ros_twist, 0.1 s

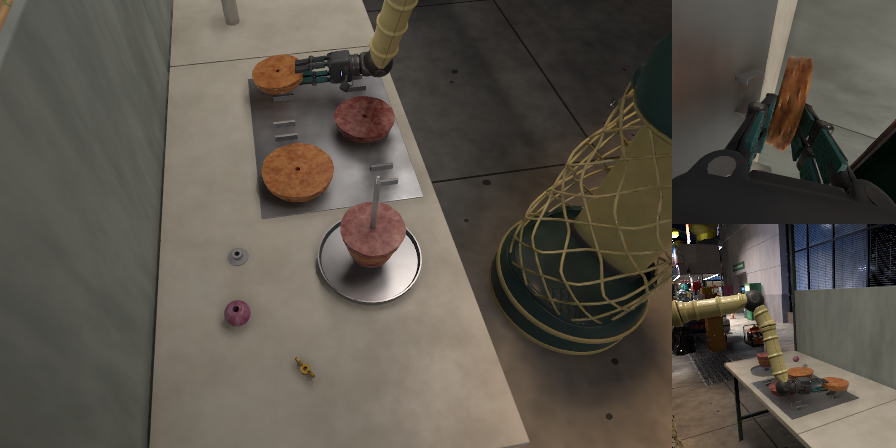R 740 -756 84, 88 -46 -13, 12 -6 99, 30. Base. Camera 1226 327 966, -28 -50 -82, -87 49 0

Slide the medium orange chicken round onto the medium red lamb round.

twist: {linear: {x: -0.002, y: 0.095, z: 0.166}, angular: {x: -0.16, y: -0.24, z: 0.09}}
gripper: {position: 0.010}
cmd_vel: {linear: {x: 0.000, y: 0.000}, angular: {z: 0.00}}
